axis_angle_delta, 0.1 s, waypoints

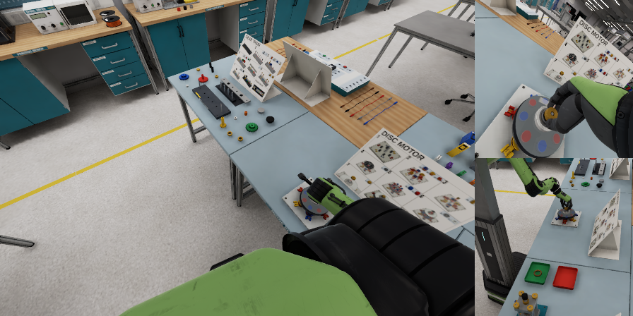R 262 -467 104, 0 0 -100, 11 -99 0, 19, tips 13 28 124, 25 62 125, 7 63 126, -11 43 56. Base. Head -22 56. Camera 116 -28 840, 52 -21 -83, -38 -93 0

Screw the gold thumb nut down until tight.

rotation: -0.05 -0.01 -1.00 18.0; gripper: 0.4; thumb: 0.7 2.2 -0.8; index: -0.3 -1.0 -0.3; middle: -0.1 -1.1 -0.5; ring: 0.0 0.0 0.0
base: 0.0 0.0 0.0
head: -0.2 0.0
